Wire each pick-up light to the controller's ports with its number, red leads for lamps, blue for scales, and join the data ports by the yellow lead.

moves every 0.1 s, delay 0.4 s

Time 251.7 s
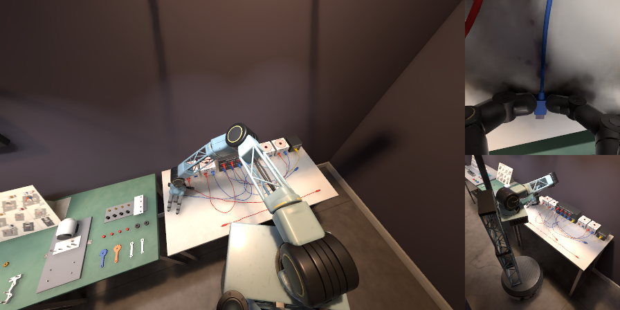C553 R407773364476597497490495401009t500481656i530622660m500514659r470608669e515633372 E506553

Ri500496504
Ri500497504r500502498
Ri500498502
hold
hold
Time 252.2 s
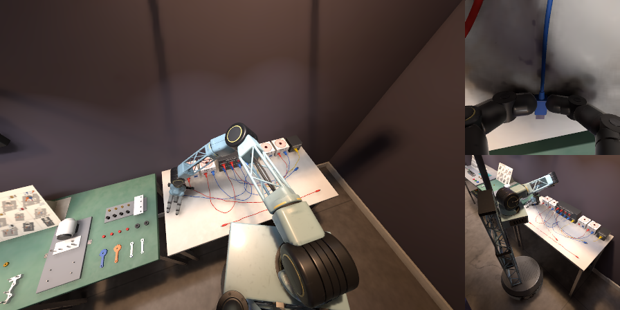C553 R407773364476597499490496401009t500481656i530625656m500514659r470627655e514633372 E506553

hold
R501491501500504500500
R502480501500509501500
R503470501500515501500
R507468501500521500500e504469501
R513469504500525500500e508471502
R519474508500527500500
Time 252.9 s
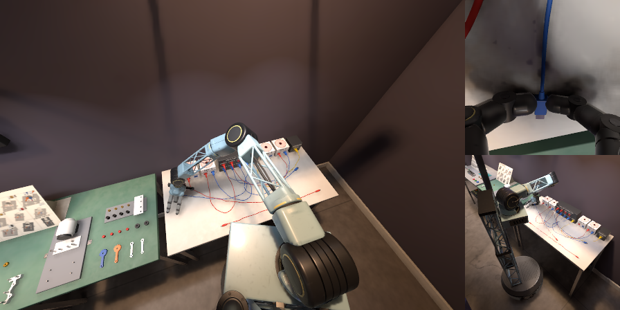C553 R407771364476597499486496401009t500481656i530625656m500514659r470626655e515629372 E506553

R527480512500528500500
R531487513500528500500
R533493515500528500500e520489505
R533497516500528500500
R534502517500528500500
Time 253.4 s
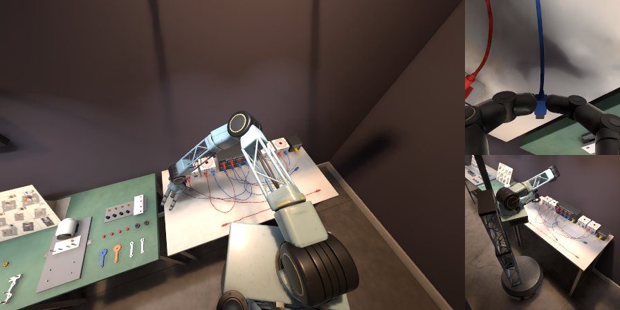C553 R413756367476597509449496414009t500481656i530625656m500514659r470626655e519614373 E506553

R532506517500527500500
R530515520500523500500e516512505
R527523521500517499500e514518505
R519528519501510499500e506521503
R507525515e498519501
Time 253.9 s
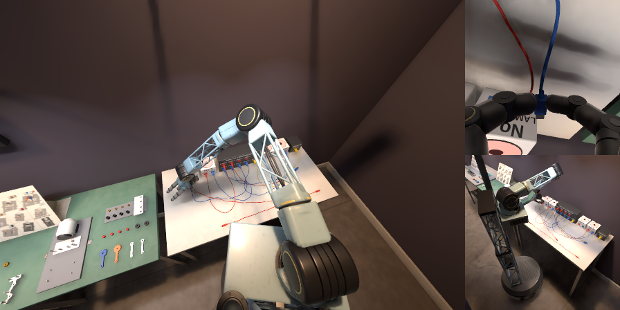C553 R429755375483597519415495448009t500481656i530625656m500514659r470626655e528611375 E506553

R500518506
hold
hold
hold
hold
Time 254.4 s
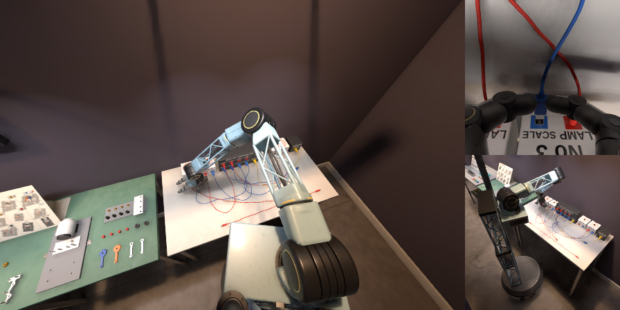C553 R439766384488597523405496468009t500481656i530625656m500514659r470626655e531619377 E506553

R500500500
hold
R499500499
hold
hold
hold
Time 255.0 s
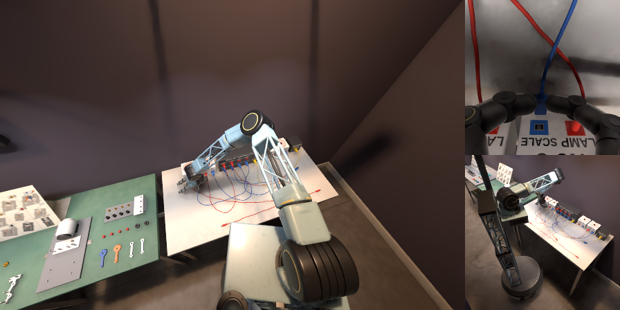C553 R438766384488597523406496467009t500481656i530625656m500514659r470626655e531620377 E506553

R500499504
R499498509499500500500
R498498511
R498499510
R498500507
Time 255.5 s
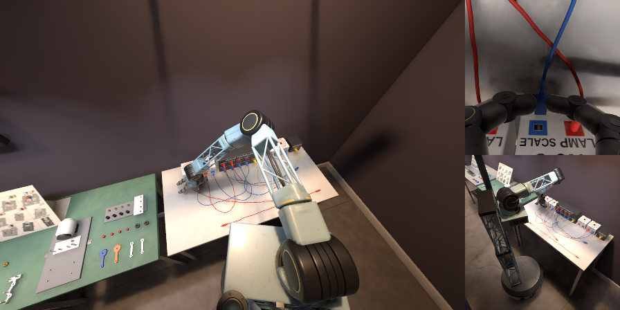C553 R438766384488597523406496467009t500481656i530625656m500514659r470626655e530620377 E506553

R498499506
R498499506
R498499506
R498500505
R499500504
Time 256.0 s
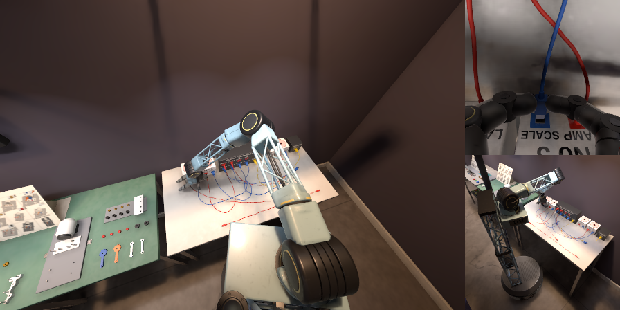C553 R437766389488597522406496467009t500481656i530625656m500514659r470626655e530620377 E506553

hold
hold
hold
R499500505
R498500507
R498500510e502506501
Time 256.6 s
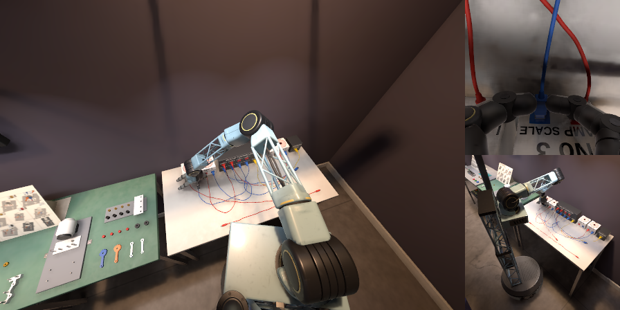C553 R436766391488597522406496467009t500481656i530625656m500514659r470626655e530620377 E506553

R498500510e503506501
R497500512e500503500
R497501512
R497500512r500498502
R497500512r500495505
R497500512r500494506
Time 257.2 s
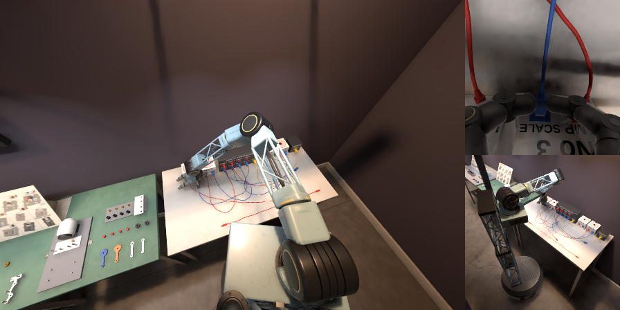C553 R435767393488597522406496467009t500481656i530625656m500514659r470626655e530622377 E506553

hold
R498501508
R500501504
R501501502
R502501500
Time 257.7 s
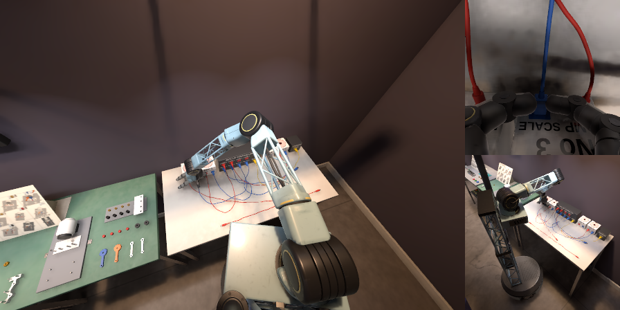C553 R435766394487596523406496465009t500481657i530625656m500513659r470627655e530621378 E506553

hold
hold
hold
Rt500509496m500485492r500501499
R502502501499502499500t500500499m500499500r500501500
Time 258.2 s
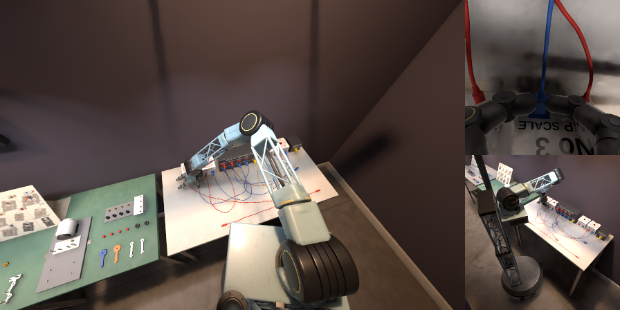C553 R435765393487596523406496465009t500480657i530625656m500513659r470625656e530620377 E506553

Rt500499500m500500501
R501501501500502500500t500499500m500500499r500499501
Rt500499500m500500499r500498502
Rt500499500m500500499
R501500501500501500500t500495500m500504499r500498502
R502498500t500491501m500511500
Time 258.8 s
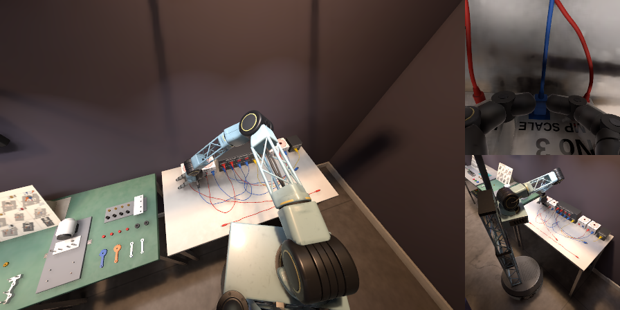C553 R435766393488596523406496466012t500479657i530625656m500515661r470627654e530620377 E506553

R507491495t500490501m500514500r500497503
R514483488t500495501m500513500e514485502
R530479479500501500500t500499500m500505500e524478503
R545481473t500502500m500499500r500499500e536475504
R558486472r500500499e542476503
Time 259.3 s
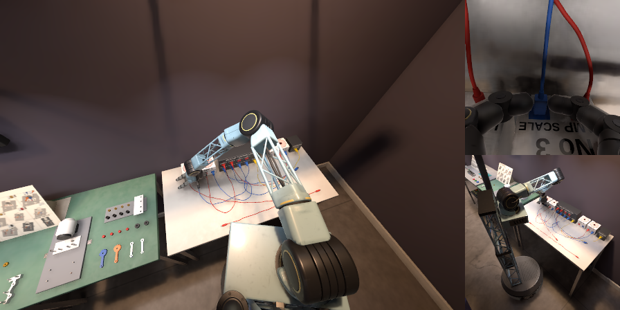C553 R436765392487596524406496466025t500473657i530625656m500521659r470626656e530619377 E506553

R564490473499502500500m500497501r500502498e548481502
R567494474499508499500r500503497e549488501
R568496476499515499500m500499500r500503497e549495500
R567498478498521499500i500499500r500505496e549499499
R566499480498526499500r500503497e549502498
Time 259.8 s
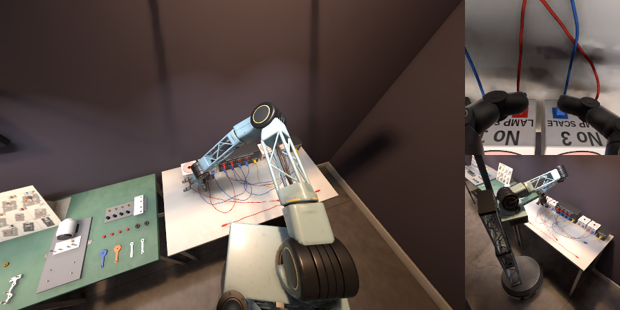C553 R459756380487596525406496468032t500471657i530625656m500527660r470620661e548607378 E506553

R566499482498528499500e551503496
R566500482498529499500r500505496e551504494
R567501483498529499500i500501500r500505496e553504491
R566501484498528500500e555505487
R567502485498528500500e558506483
